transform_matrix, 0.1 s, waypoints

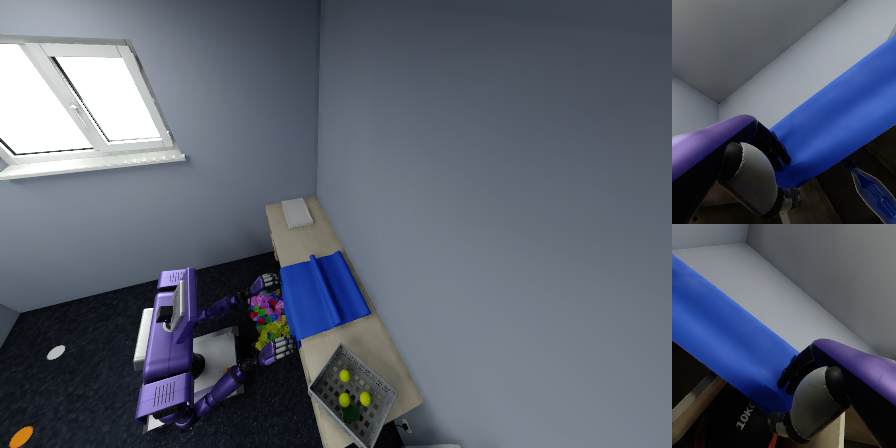R 794 -205 630, 97 -1 -25, 25 -1 97, 53, tips 26 43 217, 37 122 219, 7 122 219, -22 122 213, -48 126 191. L 800 288 641, 97 -1 -25, -25 0 -97, 53, tips 26 -42 218, 37 -122 220, 7 -122 219, -22 -123 213, -48 -126 191. Camera 765 -797 2450, 31 64 -70, 93 -37 8
right matrix: 0.015 0.247 0.969 0.794 1.000 -0.006 -0.014 -0.205 0.003 0.969 -0.247 0.630; gripper: 0.053; thumb: 0.026 0.043 0.217; index: 0.037 0.122 0.219; middle: 0.007 0.122 0.219; ring: -0.022 0.122 0.213; little: -0.048 0.126 0.191
left matrix: -0.005 -0.249 0.968 0.800 -1.000 -0.001 -0.005 0.288 0.002 -0.968 -0.249 0.641; gripper: 0.053; thumb: 0.026 -0.042 0.218; index: 0.037 -0.122 0.220; middle: 0.007 -0.122 0.219; ring: -0.022 -0.123 0.213; little: -0.048 -0.126 0.191

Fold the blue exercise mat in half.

right matrix: 0.008 0.158 0.987 0.798 1.000 0.001 -0.008 -0.204 -0.003 0.987 -0.158 0.622; gripper: 0.059; thumb: 0.026 0.039 0.217; index: 0.037 0.125 0.219; middle: 0.007 0.125 0.219; ring: -0.022 0.126 0.213; little: -0.048 0.130 0.191
left matrix: 0.005 -0.169 0.986 0.802 -1.000 -0.005 0.004 0.288 0.004 -0.986 -0.169 0.632; gripper: 0.060; thumb: 0.026 -0.039 0.218; index: 0.037 -0.126 0.220; middle: 0.007 -0.125 0.219; ring: -0.022 -0.126 0.213; little: -0.048 -0.130 0.191
